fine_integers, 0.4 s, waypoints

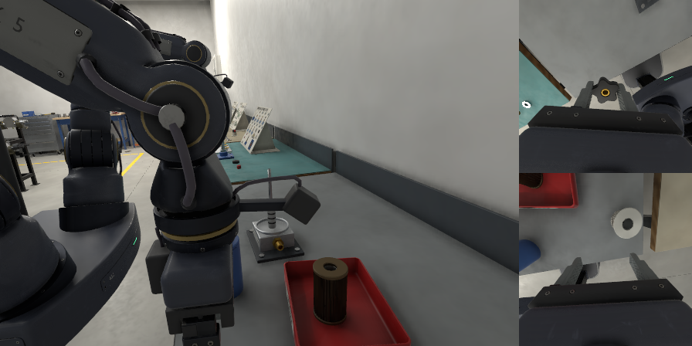R 401 -360 970, 0 0 -100, 0 -100 0, 89. L 357 280 1091, 0 0 -100, -50 -87 0, 44. Base. Camera 435 -580 1205, 9 96 -28, 99 -11 -6
40149,-36016,97034,31389,-2,-19,8872,35735,27979,109078,-30345,8123,59,4388,0,0,0

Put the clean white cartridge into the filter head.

40806,-36741,97100,31391,-2,-35,8273,35737,27994,109091,-30341,8121,60,3419,16,6,1
